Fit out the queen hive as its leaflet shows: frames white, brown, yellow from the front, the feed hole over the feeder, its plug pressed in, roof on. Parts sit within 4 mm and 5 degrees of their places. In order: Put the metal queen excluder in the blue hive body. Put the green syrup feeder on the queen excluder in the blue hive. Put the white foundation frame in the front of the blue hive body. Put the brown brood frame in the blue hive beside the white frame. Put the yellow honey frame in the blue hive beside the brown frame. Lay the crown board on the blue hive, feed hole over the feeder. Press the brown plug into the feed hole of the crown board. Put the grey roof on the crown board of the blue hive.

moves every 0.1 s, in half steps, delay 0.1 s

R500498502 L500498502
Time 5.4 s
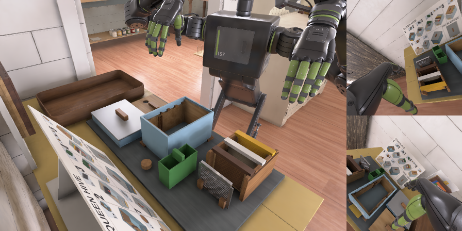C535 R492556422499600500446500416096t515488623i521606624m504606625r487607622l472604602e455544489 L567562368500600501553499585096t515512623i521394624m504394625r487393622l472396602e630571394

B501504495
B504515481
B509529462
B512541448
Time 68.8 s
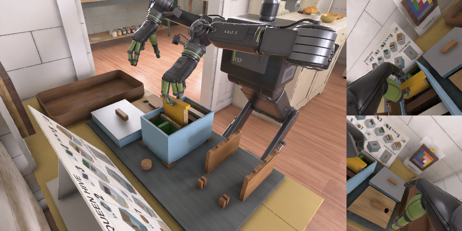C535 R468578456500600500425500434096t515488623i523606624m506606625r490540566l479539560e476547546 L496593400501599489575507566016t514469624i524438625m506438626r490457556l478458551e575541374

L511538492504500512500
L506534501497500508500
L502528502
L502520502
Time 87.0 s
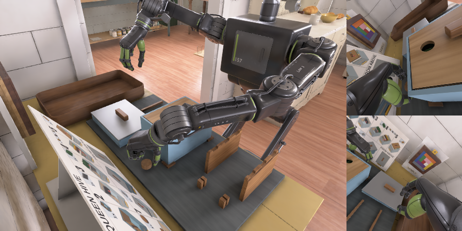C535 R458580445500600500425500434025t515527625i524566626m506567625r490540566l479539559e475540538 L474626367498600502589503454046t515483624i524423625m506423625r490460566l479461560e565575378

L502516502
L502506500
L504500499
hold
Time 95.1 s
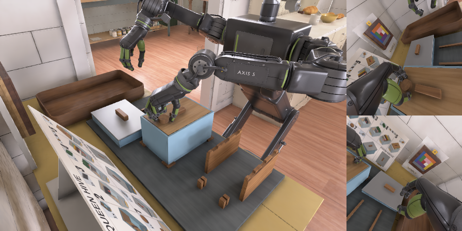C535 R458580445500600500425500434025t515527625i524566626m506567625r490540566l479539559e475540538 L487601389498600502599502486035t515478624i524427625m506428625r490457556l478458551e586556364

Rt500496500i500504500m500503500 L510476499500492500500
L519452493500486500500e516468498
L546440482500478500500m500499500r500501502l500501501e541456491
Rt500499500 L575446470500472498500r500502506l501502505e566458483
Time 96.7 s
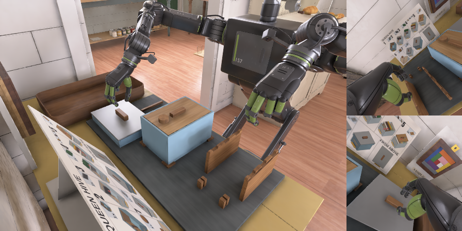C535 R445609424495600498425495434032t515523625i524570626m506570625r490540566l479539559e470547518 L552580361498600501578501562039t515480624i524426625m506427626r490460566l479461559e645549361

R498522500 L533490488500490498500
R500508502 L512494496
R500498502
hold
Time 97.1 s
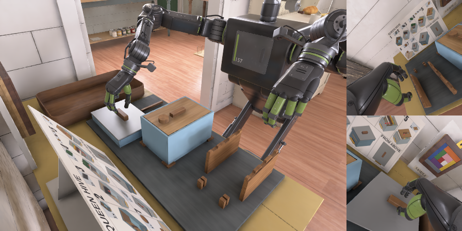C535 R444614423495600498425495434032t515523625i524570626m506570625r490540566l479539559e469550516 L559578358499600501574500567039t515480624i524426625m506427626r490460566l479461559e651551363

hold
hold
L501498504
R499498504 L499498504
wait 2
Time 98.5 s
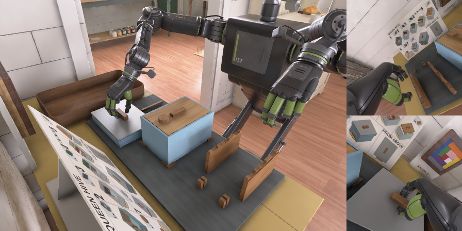C535 R444620423495600497425495434032t515523625i524570626m506570625r490540566l479539559e468553516 L558579359500600501574500567039t515480624i524426625m506427626r490459566l479461559e650551363

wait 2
Rt500506500i500494500m500495500
hold
Rt500506500i500493500m500495500
Rt500505500i500493500m500495500
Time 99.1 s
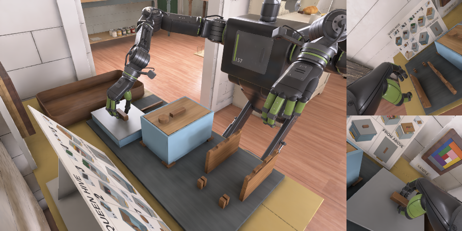C535 R444621423495600497425494434024t515527625i524566626m506566626r490540566l479539559e468554516 L558579359500600501574500567039t515480624i524426625m506427626r490459566l479461559e650551363

Rt500505500i500493500m500495500
Rt500501500i500498500m500494500
Rt500505498i499495498m500498498
Rt501513496i498492497m500495497r500500498l500500498
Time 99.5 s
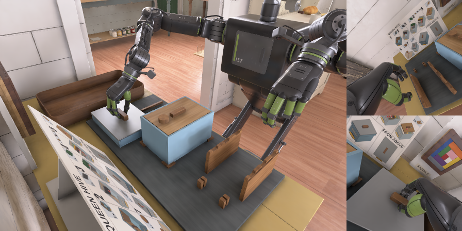C535 R444620423495600497425494434017t515529625i524562626m506561626r490540566l479539559e468554516 L558579359500600501574500567039t515480624i524426625m506427626r490459566l479461559e650551363

Rt502520493i498490496m500493496r500500497l501500497
Rt502520493i498489496r500500497
Rm500492497r500500497l501501497
R500488502t502519494r500500497
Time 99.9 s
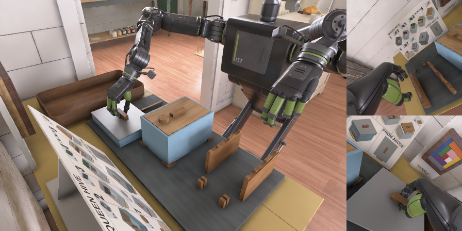C535 R444621423495600497425495434015t515531624i524561626m506561625r490540563l479539557e468554516 L558579359500600501574500567039t515480624i524426625m506427626r490459566l479461559e650551363

R500472500r500500497l500500498
R502448500498498500500r500500497l500500498
R502428500498496500500e506470511
R502420502498486500500r500501498l500501498e508464515
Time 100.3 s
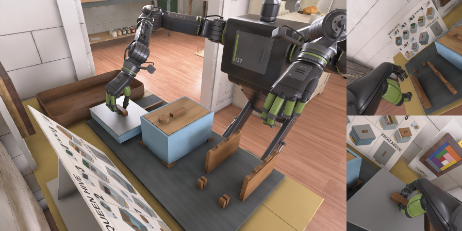C535 R444614423495600497426494433015t515531624i524561626m507561625r490540559l479540553e469552517 L558579358500600501574500567039t515480624i524426625m506427626r490459566l479461559e650551363

R502424502498474502500
R503430504498468502500
R500430502498464500500r499501499l500501499
R504432501496464501500
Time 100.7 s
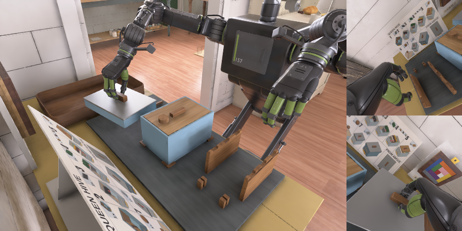C535 R444598423495600495440493420015t515531624i524561626m507561625r490541558l479541552e470546521 L558579359500600501574500567039t515480624i524426625m506427626r490459566l479461559e650551363

R510434499496464503500
R522436495496464503500r500501499
R535444489498464502500
R545456486498464502500
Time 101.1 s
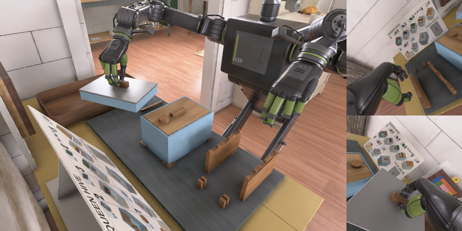C535 R447585422495599491464490407015t515531624i524561626m507561625r490542557l478542551e471545524 L558579359500600501574500567039t515480624i524426625m506427626r490459566l479461559e650551363

R552466483496464503500e501492490
R558476482496466503500
R560482480498466502500
R562488480498464500500
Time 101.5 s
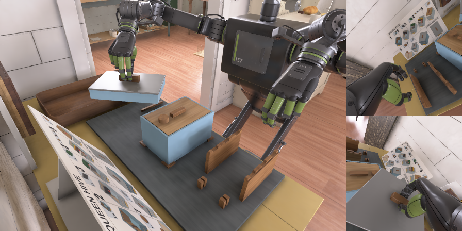C535 R459579418496599488490488401015t515531624i524561626m507561625r490542556l478542551e471544522 L558579359500600501574500567039t515480624i524426625m506427626r490459566l479461559e650550363

R560492480498464500500
R560498480498464500500
R562502480496464503500
R562504480496466503500e498508472
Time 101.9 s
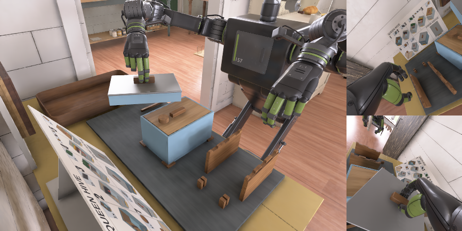C535 R472578413499599486517487402015t515531624i524561626m507561625r490542556l478542551e470546517 L558579359500600501574500567039t515480624i524426625m506427626r490459566l479461559e650551363

R562504480496466501500e500506468
R560506480498464500500
R558508480498464502500
R558508480496466503500
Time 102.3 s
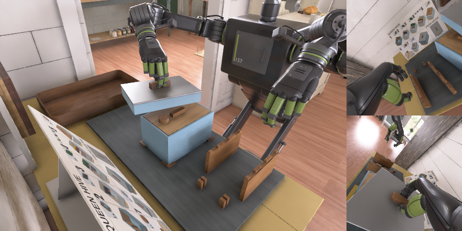C535 R485580408501599484543485411015t515531624i524561626m507561625r490542556l478542551e470548511 L558579359500600501574500567039t515480624i524426625m506427626r490459566l479461559e650551363

R556508483496468501500
R547506486498472500500
R537504489498478500500
R524502495498486500500t504519494i498490497m499491496r500501499
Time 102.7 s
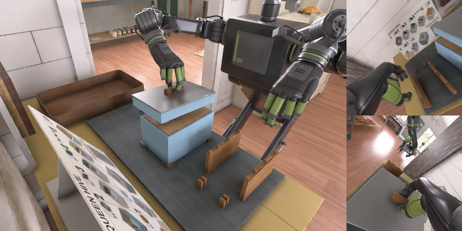C535 R496583404504598483562484423015t515531624i524561626m507561625r490542556l478542551e470552502 L558579358500600501574500567039t515480624i524426625m506427626r490459566l479461559e650551363

hold
R500496502
R500496502500500500500e502492498
hold
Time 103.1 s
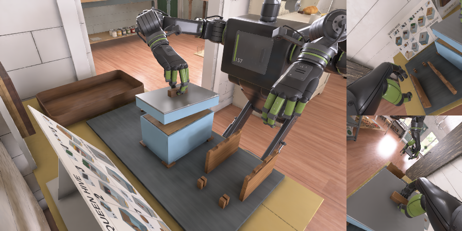C535 R498583403505598483565484426015t517531624i524561626m506561625r490543556l478542551e470553500 L558579358500600501574500567039t515480624i524426625m506427626r490459566l479461559e650551363

hold
Rt501519493i499489496m499492496
hold
hold
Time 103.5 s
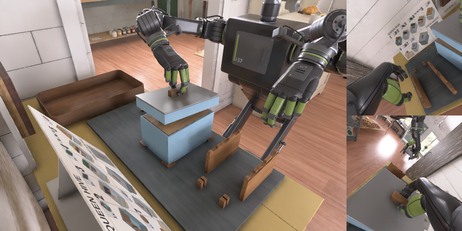C535 R498583403504598483565484426015t516531624i524561626m506561625r490543556l478542551e471552500 L558579358500600501574500567039t515480624i524426625m506427626r490459566l479461559e650551363

R499496506
hold
hold
hold
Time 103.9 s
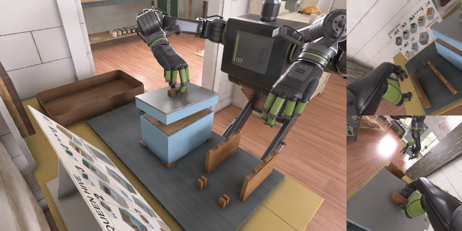C535 R498583403504598483565484426015t516531624i525560626m506561625r490543556l478542551e470552500 L558579358500600501574500567039t515480624i524426625m506427626r490459566l479461559e650551363

R500506500500498498500
R502516498
R502522498500498498500
R500520500
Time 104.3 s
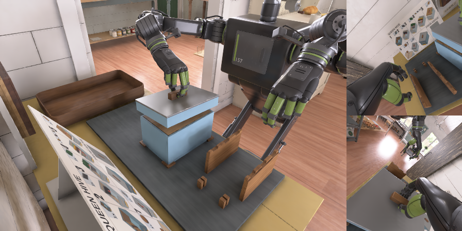C535 R498586403506598483566483427015t516531624i525560626m506561625r490543556l478542551e470554500 L558579358500600501574500567039t515480624i524426625m506427626r490459566l479461559e650551363

R499516494502500500500
R500512488504500501500
R502510488508500503500
R503510490512500502500
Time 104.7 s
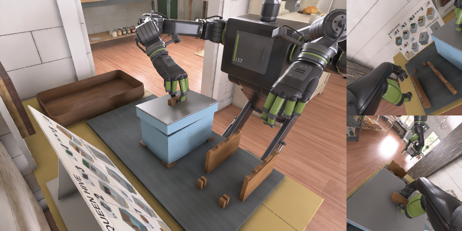C535 R498591400505599485566486427015t516531624i525560626m506561625r490543556l478542551e471556497 L558579358500600501574500567039t515480624i524426625m506427626r490460566l479461559e650551363

R503508494510500501500
R502508498508500501500
R500506502506500501500
R501502506504500501500
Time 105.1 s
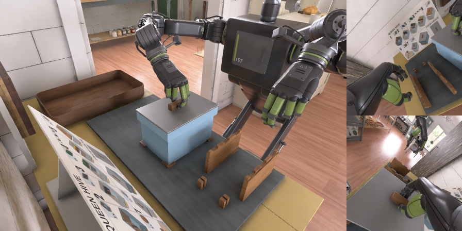C535 R498593399504600493566492426015t516531624i525561626m506561625r490543556l478542551e472555492 L558579358500600501574500567039t515480624i524426625m506427626r490459566l479461559e650551363

hold
R501498504
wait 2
R501500504t501510498i499495499m500496499
Rt499500500i500500501m500499500
Rt500498500i500502500m500502500
Rt500496499i500504499m500504499
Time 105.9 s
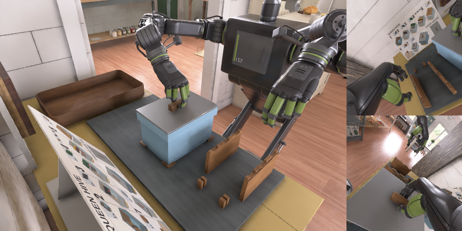C535 R498594399504600495566493425017t515530624i525562627m506562625r490543556l478542551e472555491 L558579358500600501574500567039t515480624i524426625m506427626r490459566l479461559e650551363

Rt500490500i500512499m500511500r500499502l500499501
Rt500486500i499516499m500515500r500497503l501497503
R500498502t500490500i499511499m500511500r500498506l501498505
Ri499505500m500505500r500499504
